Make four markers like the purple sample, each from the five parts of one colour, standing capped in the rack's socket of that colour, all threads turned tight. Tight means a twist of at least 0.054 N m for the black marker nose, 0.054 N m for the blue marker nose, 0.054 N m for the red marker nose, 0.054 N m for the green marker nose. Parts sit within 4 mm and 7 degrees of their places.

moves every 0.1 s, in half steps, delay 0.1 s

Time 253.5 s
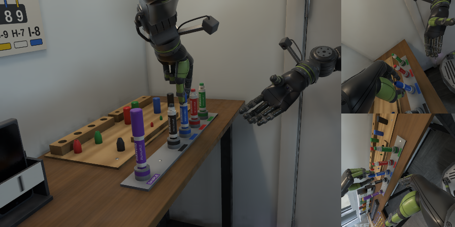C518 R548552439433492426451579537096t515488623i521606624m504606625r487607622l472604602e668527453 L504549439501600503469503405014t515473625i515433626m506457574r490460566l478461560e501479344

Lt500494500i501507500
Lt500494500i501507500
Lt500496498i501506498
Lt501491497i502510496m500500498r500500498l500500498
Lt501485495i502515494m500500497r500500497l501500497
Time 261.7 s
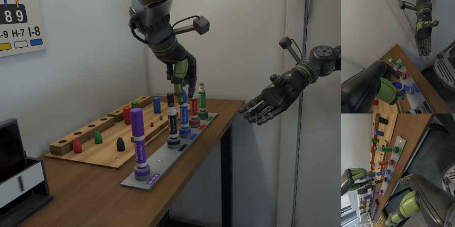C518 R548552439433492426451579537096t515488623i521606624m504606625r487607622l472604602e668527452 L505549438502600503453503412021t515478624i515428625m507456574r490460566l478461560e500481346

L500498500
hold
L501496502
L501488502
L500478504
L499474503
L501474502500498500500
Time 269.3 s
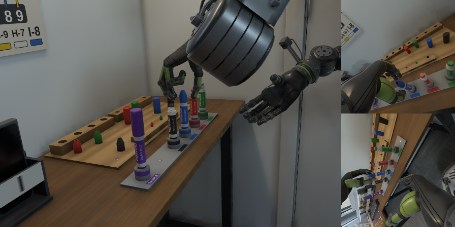C518 R548552439433492426451579537096t515488623i521606624m504606625r487607622l472604602e668527452 L503548439500600500597500475035t515478624i524428626m506428625r490460566l478461560e517511357

Lt500491498i500505499m500505499r500499498l501499498
Lt500498500i500502500m500502500r500499500l501500500
Li500499500m501500500
L500498500t500499501i500504500m500504500r500500501l500500501
L502498499t500496500
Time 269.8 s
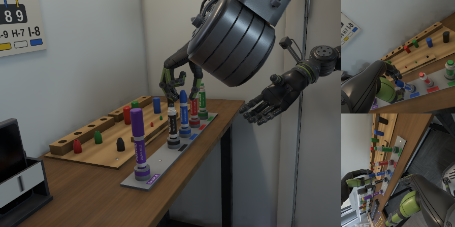C518 R548552439433492426451579537096t515488623i521606624m504606625r487607622l472604602e668527452 L503549439500600500597500475028t515475624i524432625m506432625r490459566l479461560e517511357

Lt500495500m500505500
Lt500495500i500505500m500504500
Lm500504500
Lt500496500i500504500m500505500
Lt499500500i500505500m500505500
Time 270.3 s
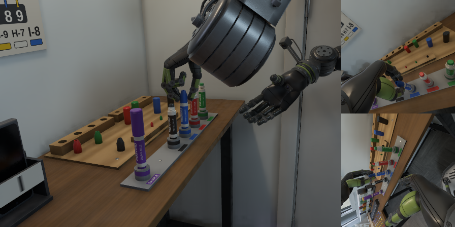C518 R548552439433492426451579537096t515488623i521606624m504606625r487607622l472604602e668527452 L503549439500600500597500475014t515469625i524440625m506439625r490459566l479461560e517511357

Lt500497499i500501500m500501500
Lt501488496i499504498m500503498r500500498l500500498
Lt502480493i498506497m500506496r500500497
Lt502480493i498509497m500508496l501500497
Lm499509496r500500497
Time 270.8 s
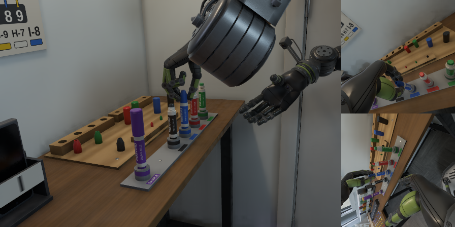C518 R548552439433492426451579537096t515488623i521606624m504606625r487607622l472604602e668527452 L503549439500600500597500475011t516466624i524441625m506440625r490459564l479461558e517511357

Li499510497r500500497l501500497
hold
Lt501486495i499508497m500508496r500500497l500500498
Lt500488497i498506498m500506498l500500498
Lr500499497l500500498
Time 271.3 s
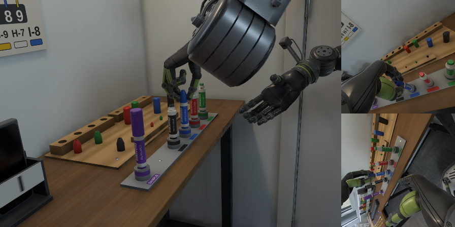C518 R548552439433492426451579537096t515488623i521606624m504606625r487607622l472604602e668527452 L503549439500600500597500475009t516466624i524442625m505441625r490460560l479461555e517511357

L502498499500502500500t500488496l500499498
L502498499500506500500m500506497r500499498
L500498500500508500500
L500498500500510500500
L503498501500510500500r499499499l500499499
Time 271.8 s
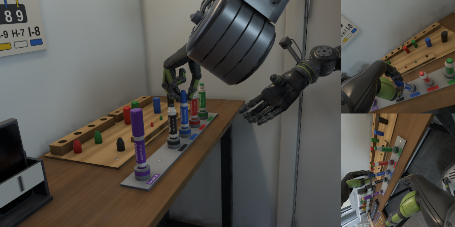C518 R548552439433492426451579537096t515488623i521606624m504606625r487607622l472604602e668527452 L503549439500600500596500472010t515466624i523442625m505441625r490459557l479460552e517510356

L503498501500508500500
L503500501500508500500
L501500502500510500500
L503498501500510500500
L502498499500510500500
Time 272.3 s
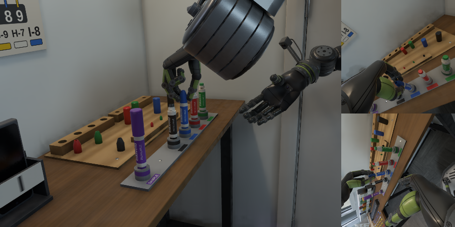C518 R548552439433492426451579537096t515488623i521606624m504606625r487607622l472604602e668527452 L503549439500600501593500463010t516466624i524441625m505441625r490458556l478459551e515507353

L503500501500508500500t499487496i499507497r500499499
L503498501500506500500t499485495i499508497m500507497
Lt499484495i498509497
L501498502500502500500t499482494i498510496m500508496
L501498502500504500500
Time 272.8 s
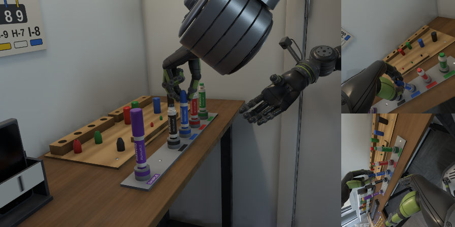C518 R548552439433492426451579537096t515488623i521606624m504606625r487607622l472604602e668527452 L503549439500600501591500458010t517466624i524441625m505441625r490457556l478459551e515506352

Lt498483494
L502498499498504501500
hold
L503498501500504500500
hold
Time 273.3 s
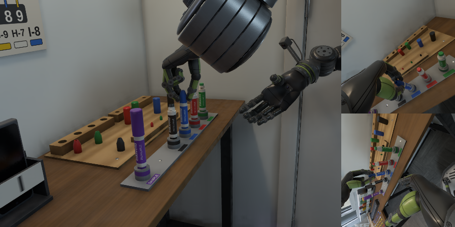C518 R548552439433492426451579537096t515488623i521606624m504606625r487607622l472604602e668527452 L503549439500600500589500455009t517465624i524441625m505441625r490457556l478459551e514505351

L503498501500502500500
L503498501500504500500
hold
L503498501500504500500
hold
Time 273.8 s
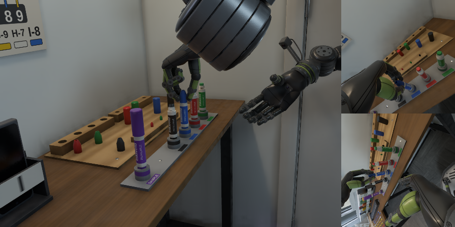C518 R548552439433493426451579537096t515488623i521606624m504606625r487607622l472604602e668527452 L503549439500600500588500453009t517465624i524441625m505441625r490457556l478459551e514504351

L503498501500504500500
L503498501500504500500
L503498501500504500500t497483494
hold
L503498501500504500500
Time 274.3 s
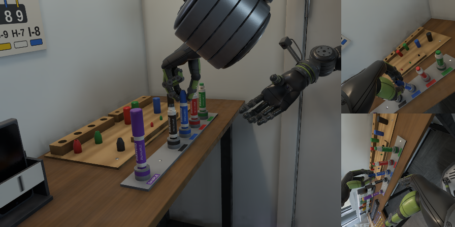C518 R548552439433492426451579537096t515488623i521606624m504606625r487607622l472604602e668527452 L503549439500600500587500450009t516465624i524441625m505441625r490457556l478459551e513503350

hold
L503498501500504500500
hold
L503498501500500500500
L503498501500498500500
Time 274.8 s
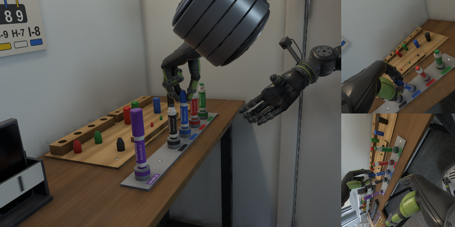C518 R548552439433492426451579537096t515488623i521606624m504606625r487607622l472604602e668527452 L503549439500600500585500448009t516465624i524441625m505441625r490457556l478459551e513503350

hold
hold
Lt496484494i498511496
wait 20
Lt498485495
Lt499493498i499505499m500504499
Lt500501500i500499500m500499500
Lt500502500i500498500m500497500
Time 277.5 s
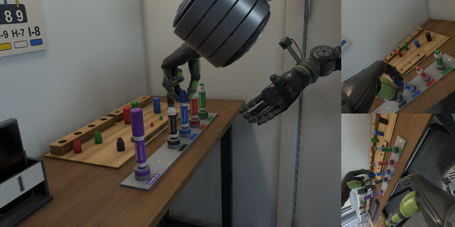C518 R548552439433492426451579537096t515488623i521606624m504606625r487607622l472604602e668527452 L503549439500600500586500449010t515466624i524440626m505441625r490457556l478459551e513503350

Lt499504500i500496500m500495500
Lt499510500i500491500m500490500r500501502l500501502
Li500491500m501491500r500501504l500501503
Lt500506500i500494500r500503505l501503504
Lm501498500r500501506l501501505
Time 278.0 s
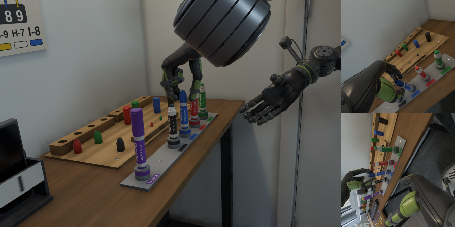C518 R548552439433492426451579537096t515488623i521606624m504606625r487607622l472604602e668527452 L504549439500600500586500449030t514476624i524430625m506430625r490458559l478460553e513503350

Lr500500504
Li499500500r500500504l500500503
Lr500500502
L501498502r500500502l500500502
hold
Lr500500501
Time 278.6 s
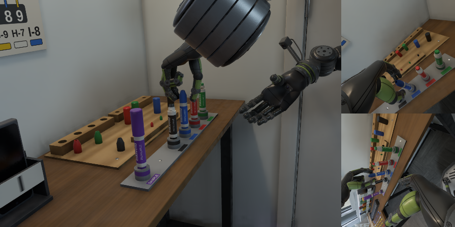C518 R548552439433492426451579537096t515488623i521606624m504606625r487607622l472604602e668527452 L503549439500600500586500449032t515476624i523429625m506429625r490459566l479461559e513503350

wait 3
L503492501
hold
hold
L501496502
L501488502
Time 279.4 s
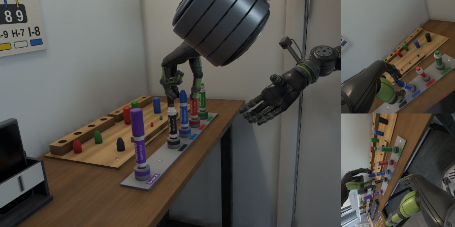C518 R548552439433492426451579537096t515488623i521606624m504606625r487607622l472604602e668527452 L504548439500600500586500449032t515476624i523429625m506429625r490460566l479461560e513503350

L501480502
L501474502
L501468502
L494468501
L484472498
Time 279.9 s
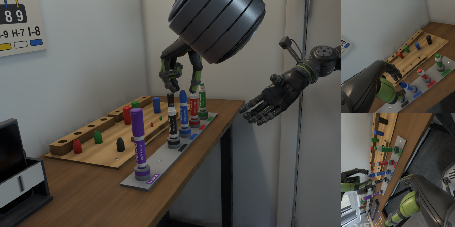C518 R548552439433492426451579537096t515488623i521606624m504606625r487607622l472604602e668527452 L503543439500600500586500449032t515476624i523429625m506429625r490460566l479461560e511502350

L469482489
L455494482
L447502477500502500500
L443506475
L441510473
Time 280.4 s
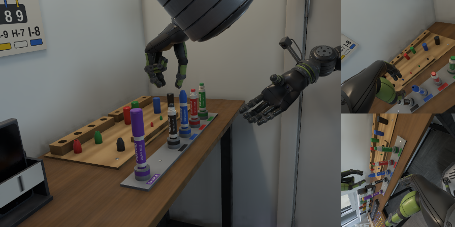C518 R548552439433492426451579537096t515488623i521606624m504606625r487607622l472604602e668527452 L494539435500600500585500448032t515476624i523429625m506429625r490460566l479461560e508493345

L439510474
L439514474
L441518473500502500500
L448528475
L454536481
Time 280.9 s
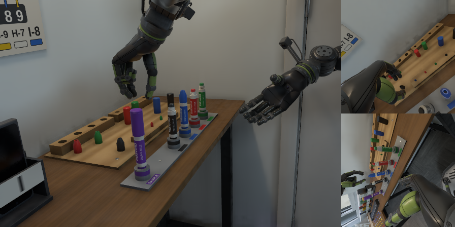C518 R548552439433492426451579537096t515488623i521606624m504606625r487607622l472604602e668527452 L477544428500600500585500447032t515476624i523429625m506429625r490460566l479461560e506483339

L463542485e501504502
L473542488
L476536491
L481530491
L489516496
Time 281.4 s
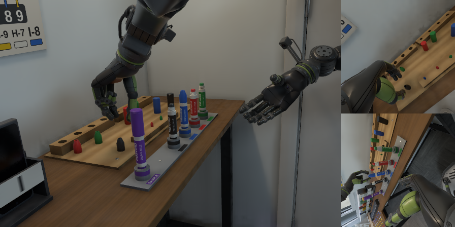C518 R548552439433492426451579537096t515488623i521606624m504606625r487607622l472604602e668527452 L466555423500600500585500447032t515476624i523429625m506429625r490460566l479461560e507484339

L499504498498502501500
hold
hold
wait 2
L501498502
L501500502
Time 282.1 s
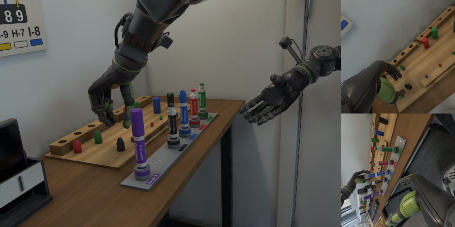C518 R548552439433493426451579537096t515488623i521606624m504606625r487607622l472604602e668527453 L465557422500600499584500446032t515476624i523429625m506429625r490460566l479461560e507485339

hold
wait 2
L500498500t500501500i500498500m500501500
Lt500509502i499490502m499508496
Lt500521502i496477502m499524477
Lt501529500i494471499m499524462
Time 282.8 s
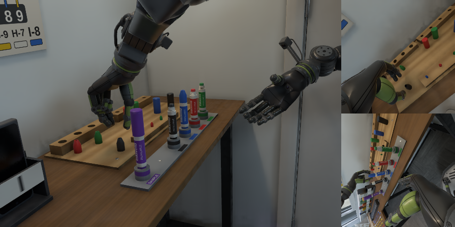C518 R548552439433492426451579537096t515488623i521606624m504606625r487607622l472604602e668527453 L465557422500600499584500446038t515482625i523423627m506435622r490460566l479461560e507485340

Lt500527497i494477496m502515461
Li495488496m501505476
Lt500507498
Lm500501494
Li500499500m500500496
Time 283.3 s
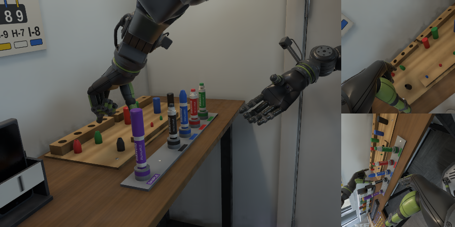C518 R548552439433492426451579537096t515488623i521606624m504606625r487607622l472604602e668527452 L465557422500600499584500446071t515512623i515395624m506457578r490460566l479461560e507485340

L503500501t500491501i500515502
L503506501t500489501i500518502
L503512501t500486501
L503516501501498502500t500488500i500510500
L504518500t500488500i500511500
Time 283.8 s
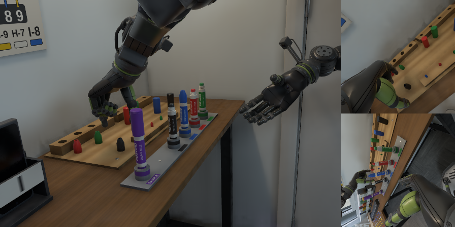C518 R548552439433492426451579537096t515488623i521606624m504606625r487607622l472604602e668527452 L465559422500600499584500446049t515499625i515412626m506457575r490460566l479461560e507486340

L505518502t500487500i500511500
L503516503t500488500i500511500
L502514504t500490500i500505500
L501510502t500491500i500506500
L503504501t500499500i500506499m500500499
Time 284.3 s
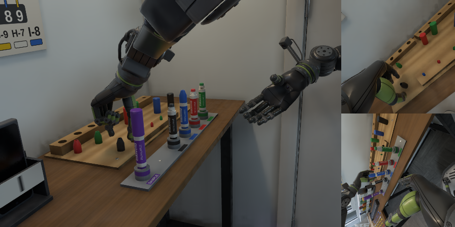C518 R548552439433492426451579537096t515488623i521606624m504606625r487607622l472604602e668527452 L465565423499600500585500447023t515480625i515427626m506457575r490460566l479461560e509490341

Lt500500499i500504500m500499500
Lt500497499i500505499
Lt501488498i501510498m500500498r500500498l500500498
Lt500500501i500501500m501500500r500501500l501500500
Lt500501501i500496501m500500501r500500501
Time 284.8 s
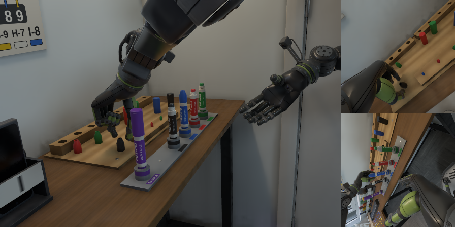C518 R548552439433492426451579537096t515488623i521606624m504606625r487607622l472604602e668527452 L466565423499600500585500447012t515473623i516436624m506457573r490460565l479461559e509490341

Li499494501m500500501l500500501
hold
L501500502
L501504502
L499508503
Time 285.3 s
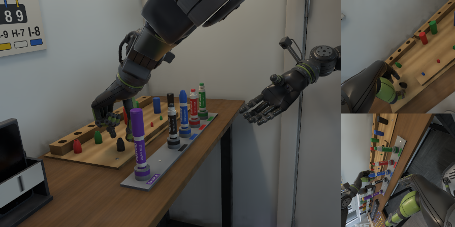C518 R548552439433492426451579537096t515488623i521606624m504606625r487607622l472604602e668527452 L466565423499600500585500447018t515476624i515431625m506457574r490460566l479461560e510491341

L498512501
L500514500
L501514502500502500500
L501512502
L501510502
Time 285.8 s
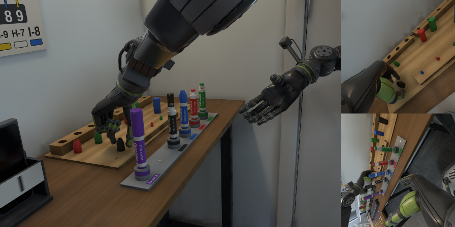C518 R548552439433492426451579537096t515488623i521606624m504606625r487607622l472604602e668527452 L465569423500600500584500446018t515476624i515431625m506457574r490460566l479461560e510493342

L500508500
hold
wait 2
Lt500494500i500505500
L500498500
Lt500494500i500505500
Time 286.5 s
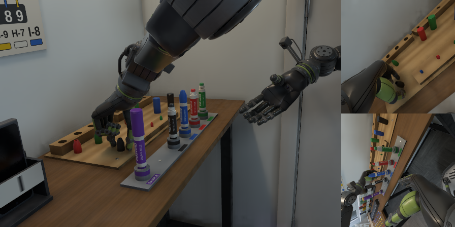C518 R548552439433492426451579537096t515488623i521606624m504606625r487607622l472604602e668527452 L465571423500600500584500446014t515474625i515433625m506457574r490460566l479461560e511494343

Lt500495500i500505500
Lt500496500i500505500
Lt500495500i501505500
Lt500498499i500503499
L502498499t500494498i501506498m500500499r500500498l500500499
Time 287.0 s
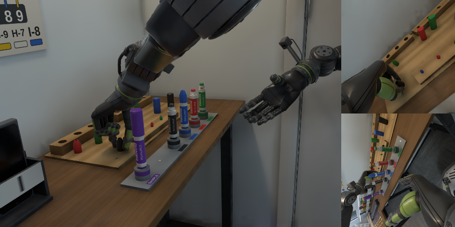C518 R548552439433492426451579537096t515488623i521606624m504606625r487607622l472604602e668527452 L465571423500600500584500446006t515468625i515438626m506457574r490460566l479461560e511494343

Lt501490496i502510496m500500497r500500497l501500497
hold
Lt501490497i501509497m500500497r500500497l501499497
Lm500500497r500500497l500500497
Lm500500497
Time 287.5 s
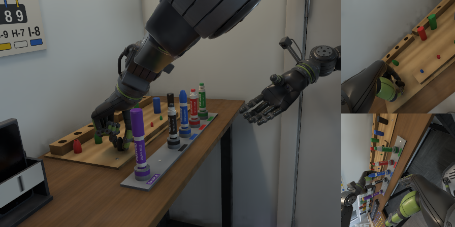C518 R548552439433492426451579537096t515488623i521606624m504606625r487607622l472604602e668527452 L465571422500600500584500446005t515468624i516439625m506457571r490460563l479460556e511494342

Lt502490498m500500497r500500497l500500498
hold
Lm500500497r500499497l500499498
L501496502
L501490502m500500497r500499498l500499498
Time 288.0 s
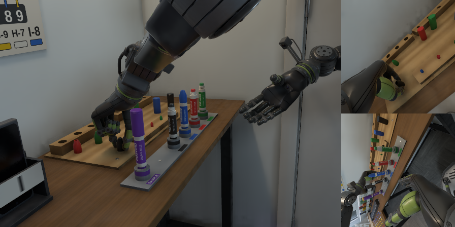C518 R548552439433492426451579537096t515488623i521606624m504606625r487607622l472604602e668527452 L465571422500600500584500446005t515468624i516439625m507456566r490459559l479460553e511494342

L502482499
L502474499
L503468501m500499498r500499499l500499499
L501464502
L503460501
